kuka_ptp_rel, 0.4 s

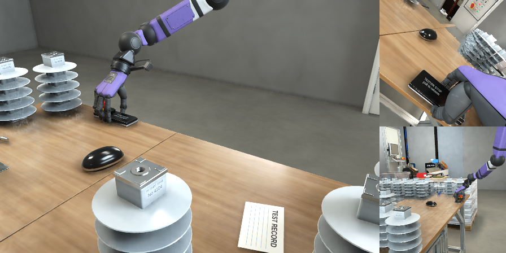R joints 51 12 58 -37 -39 -21, 396 -260 17, -1 -1 -100, 100 2 -1, 48, tips 16 15 122, 21 78 123, 4 78 123, -13 78 119, -28 76 108. Torso joints 478. Base. Camera 1057 486 428, -75 -51 -42, -56 83 -1

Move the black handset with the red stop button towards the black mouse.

PTP_REL {A1 0.16, A2 -0.59, A3 2.60, A4 -1.13, A5 -1.62, A6 1.52}
GRIP(33.5)
SET_thumb({thumb_x -2.7, thumb_y -12.2, thumb_z 4.9})
SET_index({index_x -0.1, index_y 7.4, index_z 1.0})
SET_middle({middle_x -0.6, middle_y 4.1, middle_z 1.1})
SET_ring({ring_x 0.2, ring_y 1.7, ring_z 0.1})
